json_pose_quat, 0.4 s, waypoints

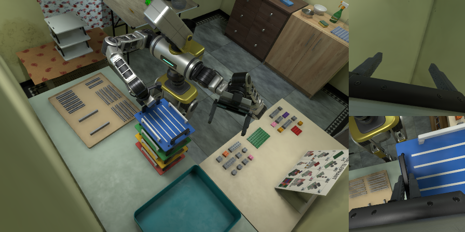R 337 92 359, -42 7 -91, 16 99 0, 11. L 393 490 652, 93 34 -17, -34 94 0, 110. Base. Camera 875 558 1268, -51 -30 -81, -64 76 12
{"right": {"position": [0.337, 0.092, 0.359], "rotation": [0.215, -0.079, -0.973, -0.016], "gripper": 0.011}, "left": {"position": [0.393, 0.490, 0.652], "rotation": [0.633, -0.134, 0.754, 0.111], "gripper": 0.110}, "base": [0.000, 0.000, 0.000]}

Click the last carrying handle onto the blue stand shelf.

{"right": {"gripper": 0.040}}
